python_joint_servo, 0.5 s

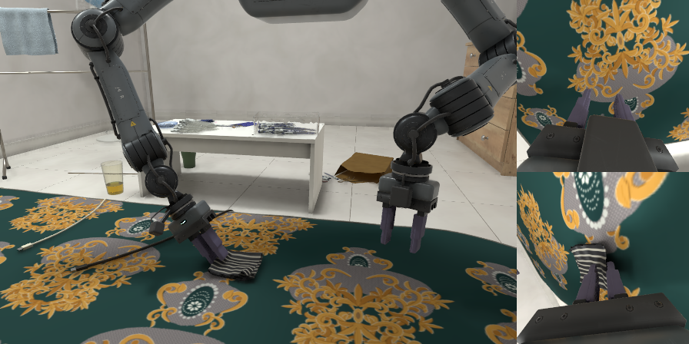R joints 49 37 -123 78 -2 8 -52, 317 -131 171, 3 61 -79, -3 -79 -61, 18. L joints 1 42 -34 103 -64 -53 79, 315 248 258, 8 -4 -100, -41 -91 0, 44. Torso joints 9. Base. Camera 977 156 584, -92 -26 -29, -27 96 -1
right.servo_j([0.850, 0.643, -2.144, 1.366, -0.042, 0.137, -0.901])
right.gripper.move(0.018)
left.servo_j([0.023, 0.724, -0.592, 1.793, -1.116, -0.928, 1.373])
left.gripper.move(0.044)
torso.move(0.009)
base.move(0.000, 0.000, 0.000)

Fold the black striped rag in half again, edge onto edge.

right.servo_j([0.851, 0.649, -2.146, 1.371, -0.041, 0.137, -0.904])
right.gripper.move(0.022)
